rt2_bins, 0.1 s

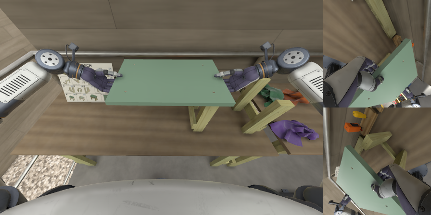R 519 -240 393, 1 100 -1, 25 -1 -97, 10, tips 21 40 123, 21 67 126, 4 63 127, -12 68 122, -27 70 110. L 523 182 390, 0 -100 1, -26 1 97, 10, tips 22 -38 122, 24 -66 125, 4 -61 126, -13 -68 121, -27 -70 109. Base. Head 0 52. Camera 127 0 687, 61 0 -79, 0 -100 0

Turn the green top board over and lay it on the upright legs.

0 128 128 128 128 128 128 255 128 128 128 128 128 128 128 128 128 128 128 128 128 128 128 128 128 128 128 128 128 255 128 128 128 128 128 128 128 128 128 128 128 128 128 128 128 128 102 128 128 128
